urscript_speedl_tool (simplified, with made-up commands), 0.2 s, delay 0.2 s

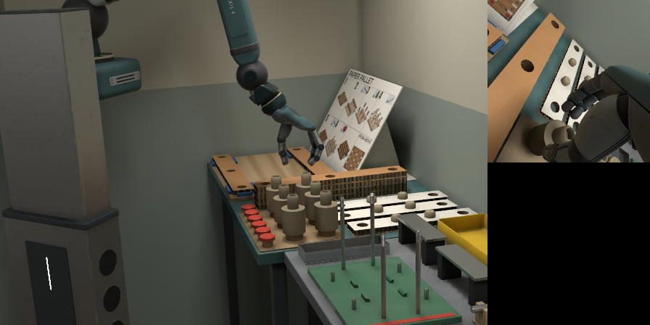R 109 443 1683, -5 99 -9, 100 6 1, 47, tips 15 16 125, 21 77 125, 4 78 125. Base. Camera 563, -1 25 97, 100 6 0

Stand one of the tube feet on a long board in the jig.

speedl(in_tool([-0.008, 0.005, 0.002, -0.03, 0.05, 0.06]), a=5)
rq_move(130)
set_thumb([0.000, 0.000, 0.000])
set_index([0.000, 0.000, 0.000])
set_middle([0.000, 0.000, 0.000])
set_base([0.000, 0.000, 0.00])
